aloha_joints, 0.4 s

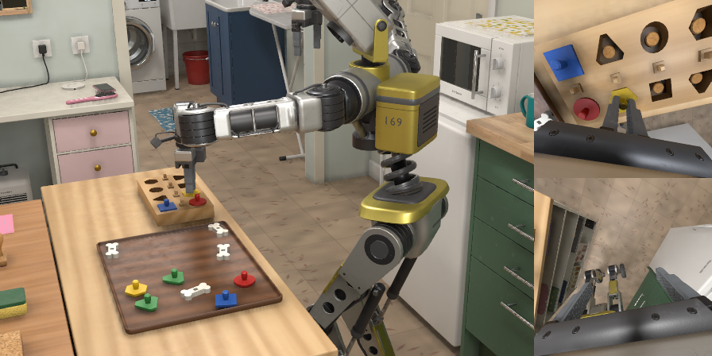R joints 125 57 -90 101 116 -115 49, 378 -278 346, 0 0 -100, 0 -100 0, 110. L joints 87 52 -98 100 -94 81 74, 452 241 56, 0 0 -100, 41 -91 0, 14. Torso joints 370. Base. Camera -745 1698 800, 51 -78 -36, -84 -54 -3
[1.526, 0.901, -1.704, 1.752, -1.633, 1.407, 1.283, 0.13, 2.188, 0.997, -1.576, 1.755, 2.023, -2.000, 0.858, 1.00, 0.370, 0.000, 0.000, 0.000]

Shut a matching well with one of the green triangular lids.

[1.534, 0.904, -1.699, 1.757, -1.627, 1.417, 1.283, 0.26, 2.189, 0.997, -1.576, 1.755, 2.023, -2.001, 0.858, 1.00, 0.370, 0.000, 0.000, 0.000]
